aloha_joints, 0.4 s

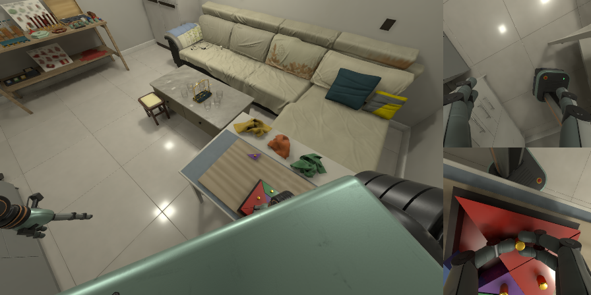R joints -44 14 118 18 -72 -45, 168 -255 840, 1 13 -99, 65 75 10, 3, tips 0 -11 128, 12 10 130, -12 9 129. L joints -15 71 105 68 -81 104, 379 492 1029, 0 0 -100, 0 -100 0, 126, tips 0 75 145, 12 -74 147, -12 -74 147. Torso joints 885. Base. Head -20 56. Camera 117 -23 1635, 53 -19 -83, -34 -94 0
[-0.257, 1.243, 1.832, 1.191, -1.406, 1.820, 1.00, 0.000, 0.075, 0.145, 0.012, -0.074, 0.147, -0.012, -0.074, 0.147, -0.771, 0.246, 2.061, 0.316, -1.260, -0.781, 0.02, 0.000, -0.011, 0.128, 0.012, 0.010, 0.130, -0.012, 0.009, 0.129, 0.885, 0.000, 0.000, 0.000, -0.349, 0.976]

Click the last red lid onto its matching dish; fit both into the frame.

[-0.258, 1.246, 1.834, 1.194, -1.405, 1.823, 1.00, 0.000, 0.075, 0.145, 0.012, -0.074, 0.147, -0.012, -0.074, 0.147, -0.770, 0.245, 2.054, 0.317, -1.257, -0.783, 0.19, 0.000, -0.021, 0.130, 0.012, 0.019, 0.131, -0.012, 0.019, 0.131, 0.885, 0.000, 0.000, 0.000, -0.349, 0.976]
